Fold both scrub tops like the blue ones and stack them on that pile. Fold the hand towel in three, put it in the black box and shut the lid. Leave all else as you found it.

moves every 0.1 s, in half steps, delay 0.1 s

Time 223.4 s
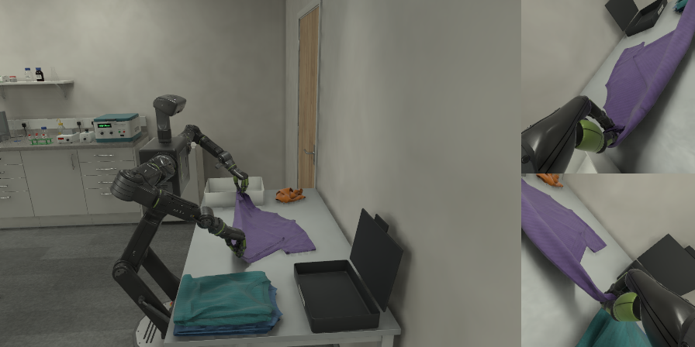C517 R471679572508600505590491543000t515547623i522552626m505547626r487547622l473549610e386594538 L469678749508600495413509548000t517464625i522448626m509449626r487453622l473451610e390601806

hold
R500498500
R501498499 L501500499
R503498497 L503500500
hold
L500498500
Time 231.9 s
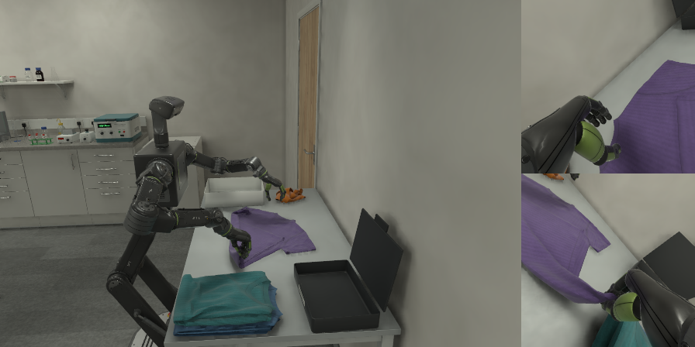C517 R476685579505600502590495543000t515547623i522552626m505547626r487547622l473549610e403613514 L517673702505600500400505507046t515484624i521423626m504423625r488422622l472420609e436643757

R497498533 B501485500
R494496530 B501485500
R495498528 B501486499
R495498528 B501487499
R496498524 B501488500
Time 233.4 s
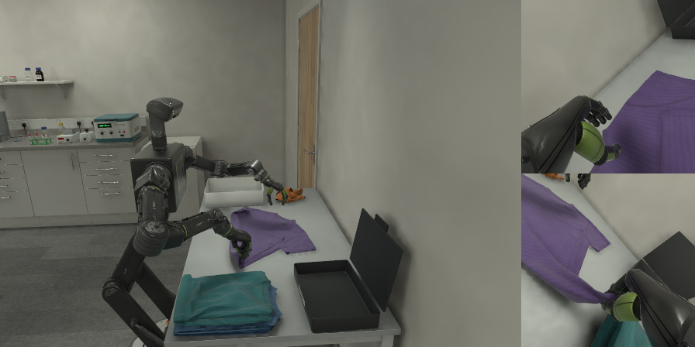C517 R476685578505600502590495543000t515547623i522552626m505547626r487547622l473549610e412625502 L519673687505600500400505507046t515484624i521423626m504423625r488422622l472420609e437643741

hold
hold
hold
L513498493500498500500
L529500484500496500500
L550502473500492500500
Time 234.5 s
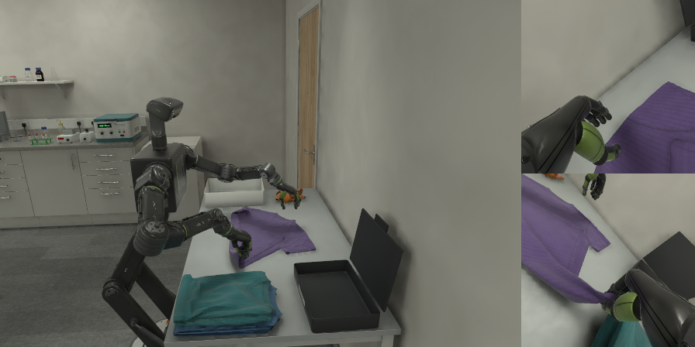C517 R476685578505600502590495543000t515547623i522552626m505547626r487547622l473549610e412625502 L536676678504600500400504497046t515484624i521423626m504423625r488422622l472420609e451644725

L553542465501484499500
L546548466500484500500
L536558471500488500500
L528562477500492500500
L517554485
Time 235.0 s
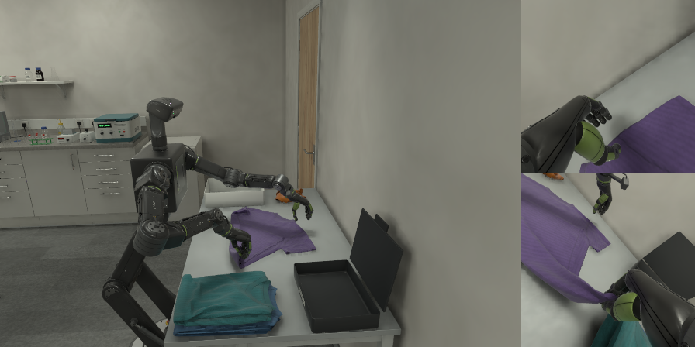C517 R476685578505600502590495543000t515547623i522552626m505547626r487547622l473549610e412625502 L550689668502600501401502484046t515484624i521423626m504423625r488422622l472420609e459645706

L508540491499496499500
L500522497
hold
hold
hold
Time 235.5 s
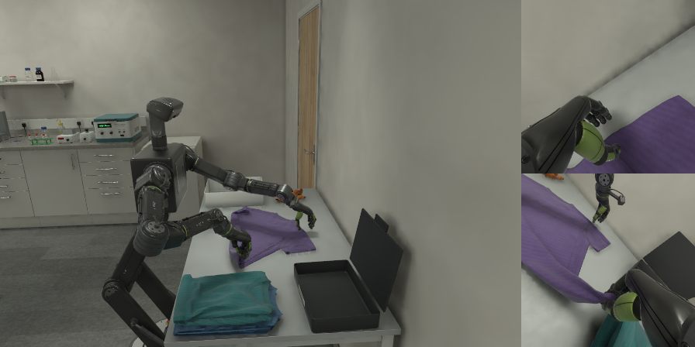C517 R476685578505600502590495543000t515547623i522552626m505547626r487547622l473549610e412625502 L553698666502600500402502481046t515484624i521423626m504423625r488422622l472420609e460646699

L497514503500500503500
L497530503499500504500
L496534502499500504500
L494530503
L496518502499500501500
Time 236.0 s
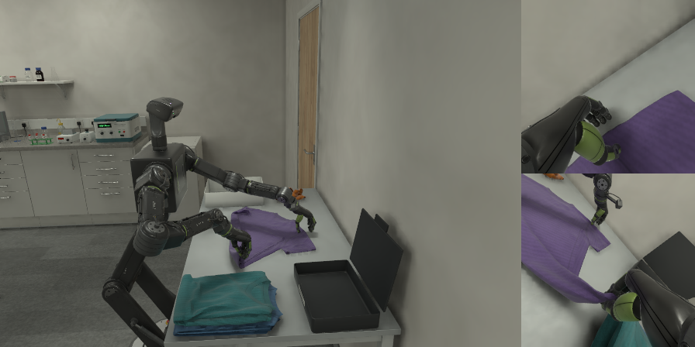C517 R476685578505600502590495543000t515547623i522552626m505547626r487547622l473549610e412625502 L553704666499600500402499481046t515484624i521423626m504423625r488422622l472420609e460647697

hold
hold
hold
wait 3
L499502501
L499504501
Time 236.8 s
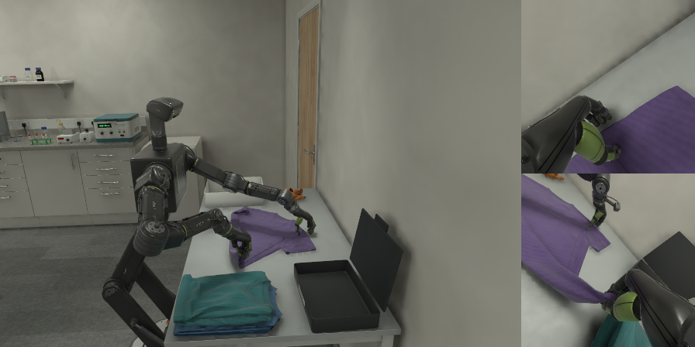C517 R476685578505600502590495543000t515547623i522552626m505547626r487547622l473549610e412625502 L552706666499600499402499481046t515484624i521423626m504423625r488422622l472420609e460647696

L497504500
L496504502
L496506502
L497504503
L497506503
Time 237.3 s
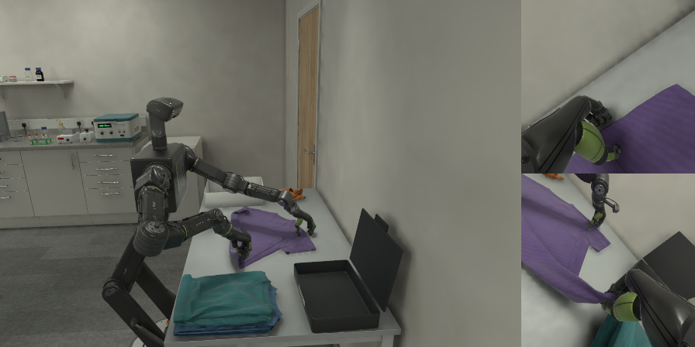C517 R476685578505600502590495543000t515547623i522552626m505547626r487547622l473549610e412625502 L552708666499600499402499481046t515484624i521423625m504423625r488422622l472420609e460648695

hold
hold
Lt500495500i500505500m500505500r500505500l500506500
hold
Li500505500r500505500l500506500
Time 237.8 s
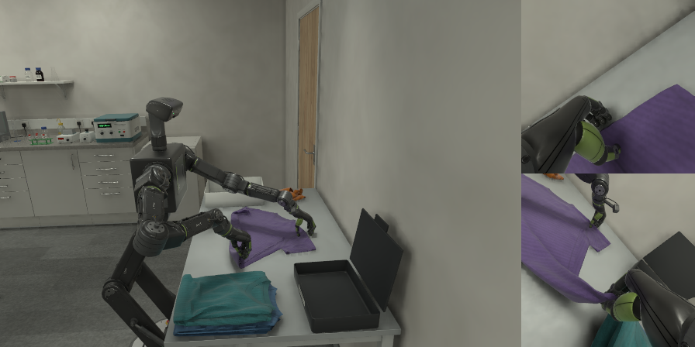C517 R476685578505600502590495543000t515547623i522552626m505547626r487547622l473549610e412625502 L553708666499600499402499481044t515483624i521424625m504425625r488424622l472423609e460648694

Lt500495500i500505500m500505500r500505500l500505500
Li500505500r500505500l500505500
Lt501495500i500505500m500505500r500505500l500505500
Lt501495500i500506500m500505500r500505500l500505500
Lt501495500i500506500r500505500l501505500
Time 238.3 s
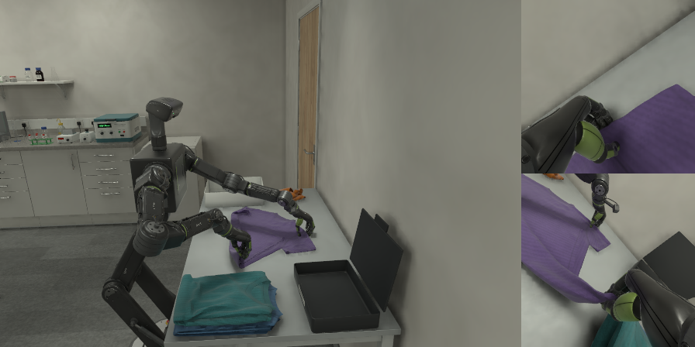C517 R476685578505600502590495543000t515547623i522552626m505547626r487547622l473549610e412625502 L553708666499600499402499481033t514479624i521431626m504432625r488432622l472431609e460648694

Lt501494500i500506500m500505500r500505500l501505500
Lt500494500i500506500m500505500r500505500l500505500
Lt500493500i500506500r500505500l500505500
Lt500493500i500506500m500505500r500505500l500505500
Lt501492499i500507499m500505500r500505500l500505500
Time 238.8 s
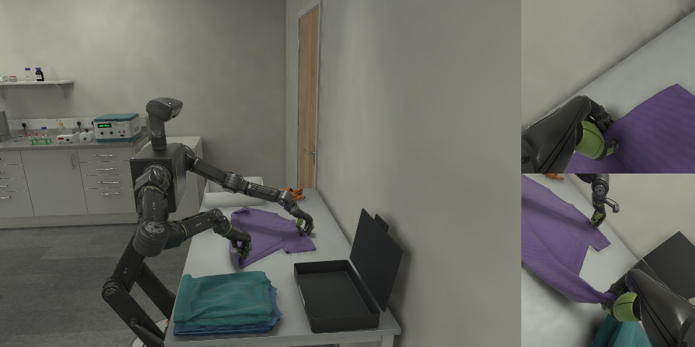C517 R476685578505600502590495543000t515547623i522552626m505547626r487547622l473549610e413625502 L553708666499600499402499481020t514475625i521440626m504439625r488440622l472439609e460647694

Lt501492499i500507499r500505500l500505500
Lt501492500i500506500m500505500r500505500l500505500
Lt501494500i500504500m500505500r500505500l500505500
Lt501499500i500505500m500505500r500505500l500505500
Li500506499m500505500r500505500l500505500
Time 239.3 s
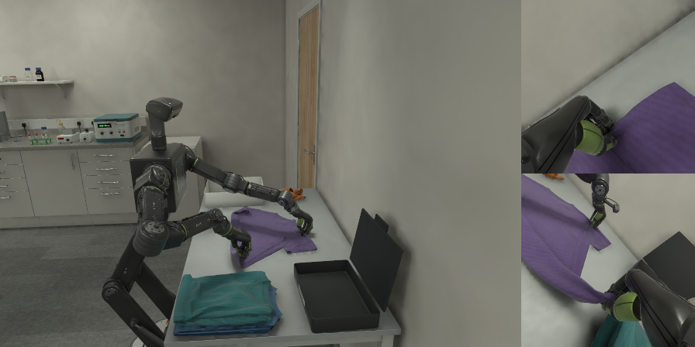C517 R476685578505600502590495543000t515547623i522552626m505547626r487547622l473549610e413625502 L552708666499600499402499481006t514468625i521448626m504446626r488447622l472447609e460647694

Lm500505500r500505500
Lm500506500
Lt501492499m500501499
Lt501487497i500503499m500501498
L494506503t502478494i499507497m500503497
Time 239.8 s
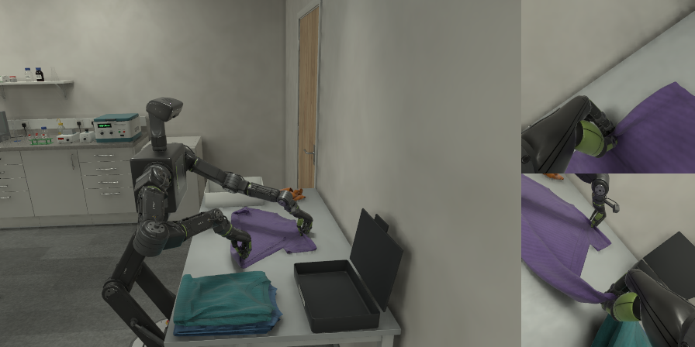C517 R476685578505600502590495543000t515547623i522552626m505547626r487547622l473549610e413625502 L553708666499600499402499481002t514469625i521453624m504451626r488453622l472451609e460647694

L496504504t504467487i498514493m500508496
Lt506459479i497520489m501511494
L497504503i497521489
hold
hold
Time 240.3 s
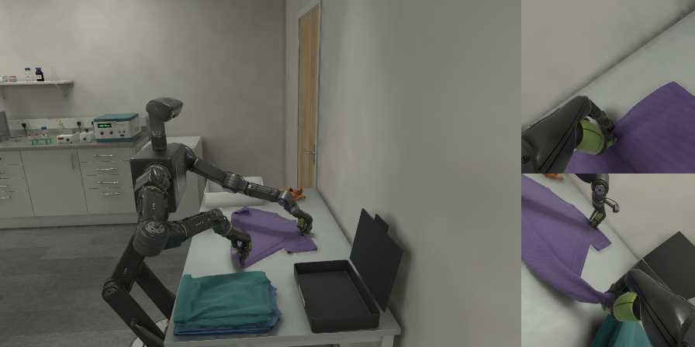C517 R476685578505600502590495543000t515547623i522552626m505547626r487547622l473549610e412625502 L553708666499600499402499481000t515465624i522451625m508451625r488453622l472451609e460648695

hold
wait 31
R503494503 L494484503501500499500
R510488504501500499500 L493462502501500496500
R516480504501500496500 L493436502501500493500
R518472504501500496500 L489418503501500490500
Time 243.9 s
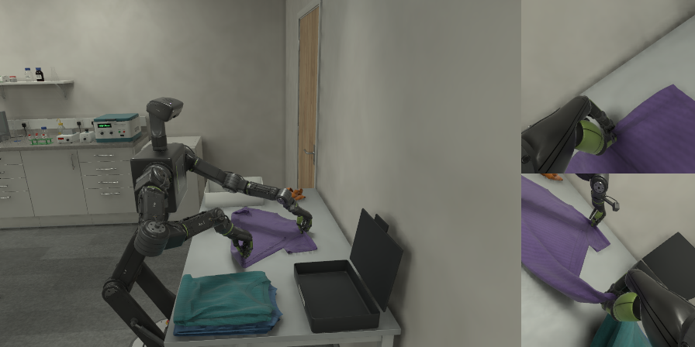C517 R478683578505600503590494543000t515547623i522552626m505547626r487547622l473549610e413625502 L552703666501600500402501481000t515465624i522451625m508451625r488453622l472451609e459648697

R523464502503500494500 L487408505503500489500
R526456502504500493500 L486410506503502489500
R526450502505502491500 L483412512503500489500
R527446501504502490500 L479416516503500489500e497484541
R530436498504502487500 L477416522501500487500
